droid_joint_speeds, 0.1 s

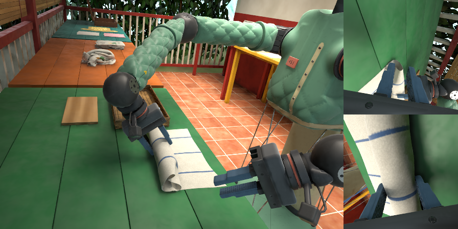R joints 94 -1 -109 58 -48 94 -33, 801 203 840, -55 2 -84, 83 -4 -55, 50. L joints 66 85 -74 118 80 -27 -85, 744 454 904, 72 -43 -54, 47 -28 84, 22. Torso joints 555. Camera 986 750 1226, -32 -84 -44, -95 31 11

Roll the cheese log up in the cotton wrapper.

[0.15, 0.15, -0.05, 0.47, -0.30, -0.50, 0.16, 0.57, 0.00, 0.00, 0.00, 0.00, 0.00, 0.00, 0.00, 0.80, 0.000]
